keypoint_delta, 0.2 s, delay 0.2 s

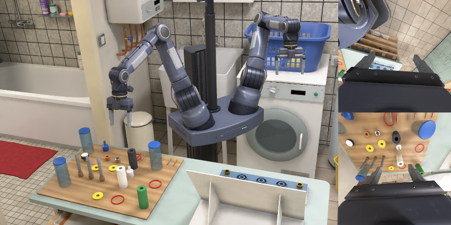R -287 851 1532, -8 98 -20, 93 0 -37, 76. L 538 772 1797, -2 98 -20, 99 0 -12, 110. Base. Camera 1125, -4 47 88, 100 8 0

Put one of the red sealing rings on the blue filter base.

R500539527513505494522501527 L500500500 B500500500
